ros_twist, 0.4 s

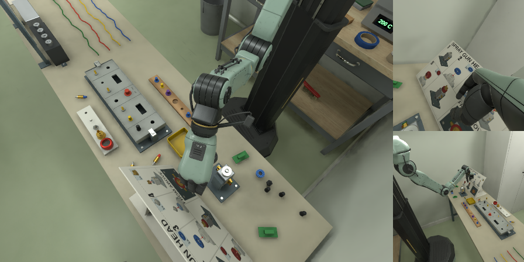R 632 428 199, -2 12 -99, 72 69 6, 14, tips 19 33 149, 20 80 150, 8 52 90, -13 48 80. Camera 744 554 799, -24 -41 -88, -90 44 4

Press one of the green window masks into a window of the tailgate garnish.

twist: {linear: {x: -0.161, y: 0.237, z: -0.002}, angular: {x: -0.07, y: -0.05, z: 0.17}}
gripper: {position: 0.013}
thumb: {thumb_x: 0.000, thumb_y: 0.000, thumb_z: 0.000}
index: {index_x: 0.000, index_y: 0.000, index_z: 0.000}
middle: {middle_x: 0.000, middle_y: 0.000, middle_z: 0.000}
ring: {ring_x: 0.000, ring_y: 0.000, ring_z: 0.000}
